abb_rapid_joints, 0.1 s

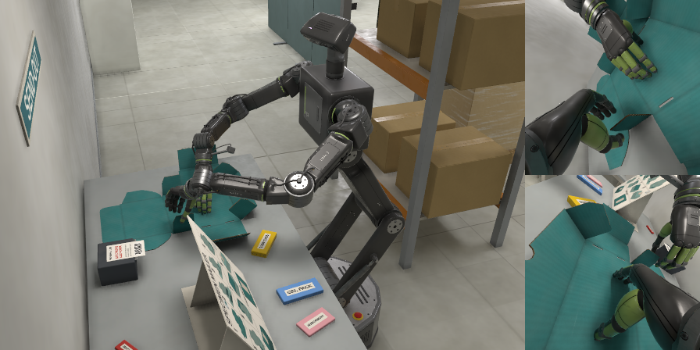R joints 60 23 -72 82 76 -55 -23, 506 13 14, 1 3 -100, 29 96 3, 96, tips 14 -13 122, 21 106 124, 5 110 124, -13 106 121, -28 104 102. L joints 64 32 -60 66 91 -58 -72, 630 148 76, 37 -1 -93, -8 100 -4, 41, tips 15 -19 124, 21 -75 126, 4 -75 125, -13 -76 122, -28 -78 109. Torso joints 459. Base. Camera 792 1600 1119, -25 -81 -53, -95 31 -1
T_ROB_R: MoveAbsJ [59.6,22.6,-71.8,81.6,75.6,-54.6,-23.0], vmax, fine, tool0;
T_ROB_R: g_MoveTo 96.0;
T_ROB_R: Set_thumb [13.9,-13.4,122.2];
T_ROB_R: Set_index [21.4,105.6,124.2];
T_ROB_R: Set_middle [5.3,109.8,124.3];
T_ROB_R: Set_ring [-12.8,106.4,121.5];
T_ROB_R: Set_little [-27.9,104.2,102.3];
T_ROB_L: MoveAbsJ [64.4,32.0,-60.5,65.7,90.9,-58.1,-72.4], vmax, fine, tool0;
T_ROB_L: g_MoveTo 41.4;
T_ROB_L: Set_thumb [14.9,-18.5,124.3];
T_ROB_L: Set_index [20.8,-74.9,125.6];
T_ROB_L: Set_middle [4.2,-74.9,125.2];
T_ROB_L: Set_ring [-12.5,-75.7,121.6];
T_ROB_L: Set_little [-27.8,-77.6,109.2];
Set_torso [459.3];
Set_base [0.0,0.0,0.0];

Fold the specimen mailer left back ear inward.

T_ROB_R: MoveAbsJ [58.7,22.4,-72.5,81.1,72.7,-53.7,-19.3], vmax, fine, tool0;
T_ROB_R: g_MoveTo 91.2;
T_ROB_R: Set_thumb [13.6,-8.0,123.4];
T_ROB_R: Set_index [21.3,105.5,124.2];
T_ROB_R: Set_middle [3.3,106.0,126.1];
T_ROB_R: Set_ring [-12.7,106.2,121.7];
T_ROB_R: Set_little [-28.1,104.1,102.6];
T_ROB_L: MoveAbsJ [62.7,31.1,-61.7,63.1,91.9,-55.5,-75.4], vmax, fine, tool0;
T_ROB_L: g_MoveTo 41.8;
T_ROB_L: Set_thumb [15.1,-18.2,124.3];
T_ROB_L: Set_index [20.8,-75.1,125.6];
T_ROB_L: Set_middle [4.1,-74.2,124.7];
T_ROB_L: Set_ring [-12.5,-75.8,121.6];
T_ROB_L: Set_little [-27.8,-78.1,109.3];
Set_base [0.0,0.1,0.0];
